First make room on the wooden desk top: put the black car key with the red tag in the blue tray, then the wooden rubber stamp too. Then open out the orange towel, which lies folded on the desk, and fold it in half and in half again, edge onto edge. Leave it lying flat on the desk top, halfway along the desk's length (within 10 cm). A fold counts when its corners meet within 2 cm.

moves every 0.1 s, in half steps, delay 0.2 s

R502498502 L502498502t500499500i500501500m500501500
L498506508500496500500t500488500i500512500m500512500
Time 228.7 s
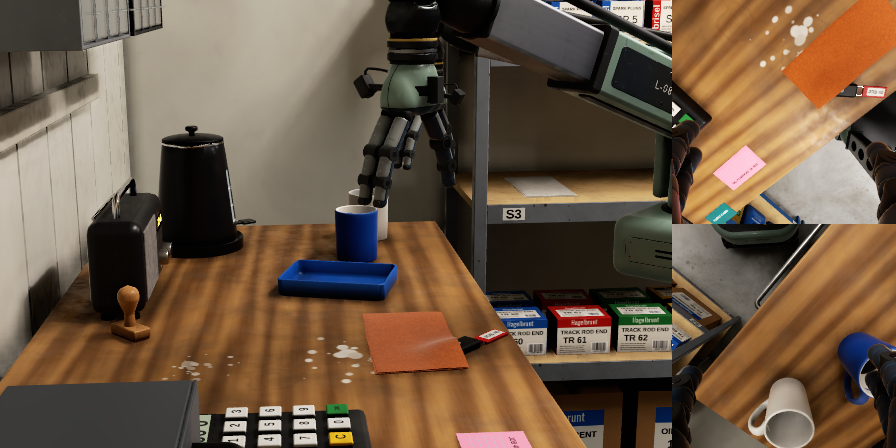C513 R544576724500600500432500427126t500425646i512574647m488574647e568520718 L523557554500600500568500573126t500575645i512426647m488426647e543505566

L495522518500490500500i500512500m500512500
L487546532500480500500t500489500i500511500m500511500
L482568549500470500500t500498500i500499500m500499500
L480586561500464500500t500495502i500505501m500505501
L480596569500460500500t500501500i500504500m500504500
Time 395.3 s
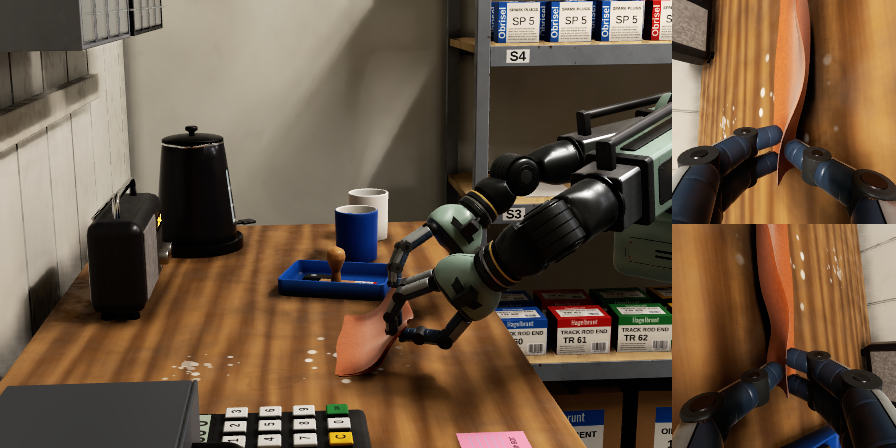C513 R525607617426561471435424505000t500491647i512508648m488508647e593565643 L521607564431561539564576495001t500509643i512491645m488491645e580564558

R524516501 L526516501500500502500
hold
L504500502
R502498502
hold
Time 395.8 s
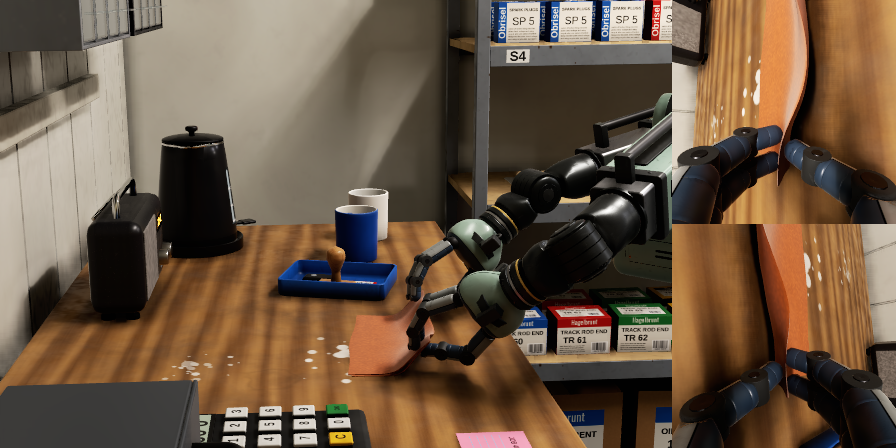C513 R531612616425559471437423505000t500491647i512508648m488508647e600570643 L528612564430559539563578495001t500509643i512491645m488491645e587569559

hold
Rt500510495i500492496m500494497 Lt500499500i500502499m500502499
R500498502t500500498i500501498m500502499 Lt500505501i500496500m500496500
Rt500490499i500511499m500511500 Lt500512502i500490501m500490501
Rt500486500i500514500m500513500 Lt500513503i500488502m500488502
Rt500487500m500512500
Rt500494500m500506500
Lt500502500i500498500
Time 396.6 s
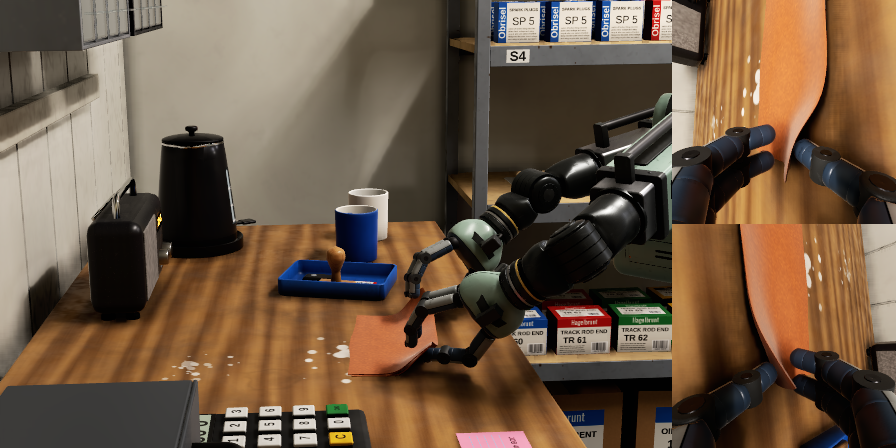C513 R532612616425559471437423505015t500483646i512516646m488516647e600570643 L528612564430559539563577495018t500519645i512483646m488483646e587569559

hold
Lm500499500
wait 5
R506496506500500498500 L506496498
R516490509500500496500 L516490491500500496500
R528484515500500490500 L526484485500500490500
R535478519498500486500 L531478481498500486500
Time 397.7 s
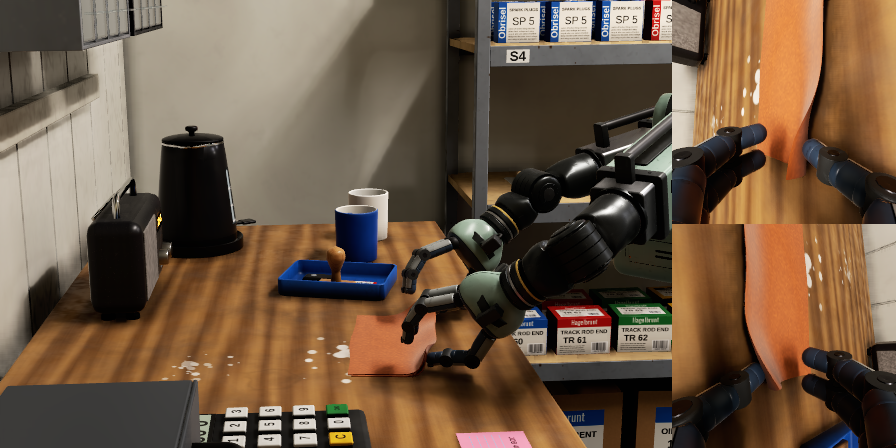C513 R532612616425560471436423505028t500477646i512522647m488522646e600570643 L528612564430560539563577495028t500523646i512478647m488478647e587569558

R537472521497500480500 L533470479497500480500
R533464523497500474500 L531462477497500474500
R531456523497500468500 L527456477497500468500
R529454521497500464500 L525454477497500464500
R527456519497500466500 L521456481497500466500
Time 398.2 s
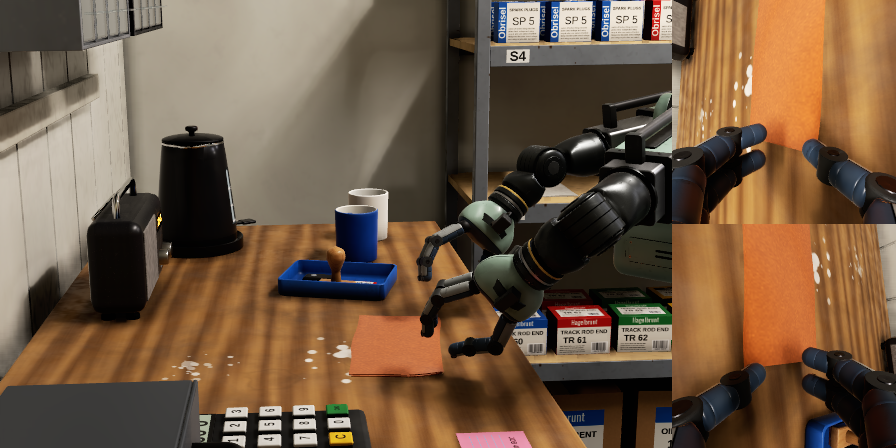C513 R539607620433569471427432506028t500477646i512522647m488522647e603563646 L535607559438569538573568495028t500523646i512478647m488478647e588562555

R520464515499500472500 L518464485499500472500
R514476512499500482500 L512474490499500482500
hold
hold
hold
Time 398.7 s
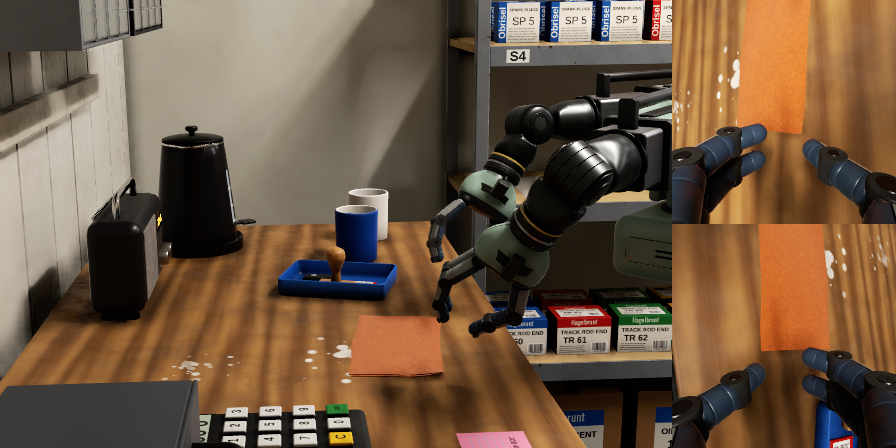C513 R544600623448580470415448507028t500477646i512522647m488522647e600550650 L539600555453580537585552494028t500523646i512478647m488478647e584550552

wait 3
L500498504
hold
hold
R499494524500504498500 L496496508502496494500t500511500i500488500m500489500
R496488548500506496500 L492496514504490488500t500523500i500476500m500477500
R491480582502512494500 L489494522507482480500t500526500i500474500m500474500
R487474608502516492500 L485494528509476474500
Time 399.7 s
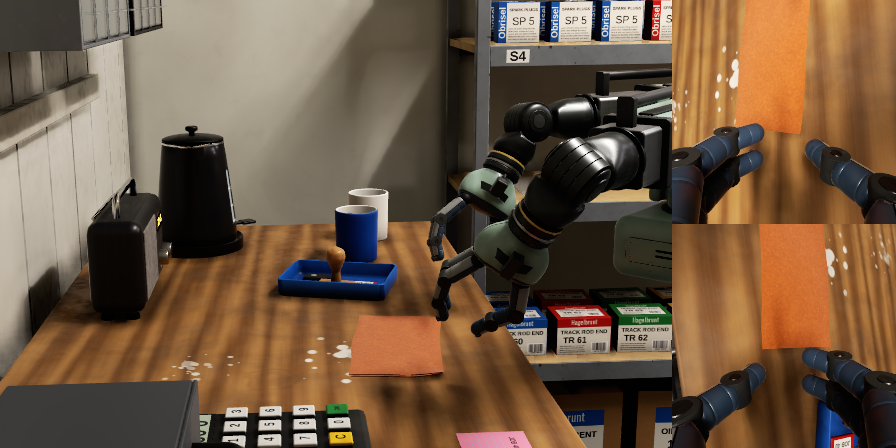C513 R544599625449581470414449508028t500477646i512522647m488522647e599550650 L539599555455581537586550495039t500529646i512473647m488473647e583550552

R488472626502520490500 L483492535511472470500
R492470636502522490500 L481492537509468468500
R496470640502522490500 L481492537509466468500
R502468640502522490500 L481492537507464468500
R508468640502522488500 L483492535505464470500
